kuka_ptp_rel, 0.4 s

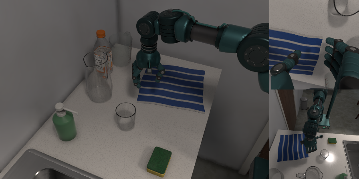R joints 10 34 69 -1 77 -34, 653 -115 145, 0 0 -100, 91 41 0, 59, tips 0 -43 145, 35 35 147, 12 35 147, -12 35 147, -35 35 147. Camera 393 620 818, 29 -67 -69, -92 -40 0

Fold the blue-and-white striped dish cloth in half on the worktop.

PTP_REL {A1 0.30, A2 2.84, A3 1.85, A4 0.79, A5 -4.39, A6 7.34}
GRIP(51.8)
SET_thumb({thumb_x 0.0, thumb_y 1.3, thumb_z 0.1})
SET_index({index_x 0.0, index_y 0.6, index_z 0.0})
SET_middle({middle_x 0.0, middle_y 0.6, middle_z 0.0})
SET_ring({ring_x 0.0, ring_y 0.6, ring_z 0.0})
SET_little({little_x 0.0, little_y 0.6, little_z 0.0})
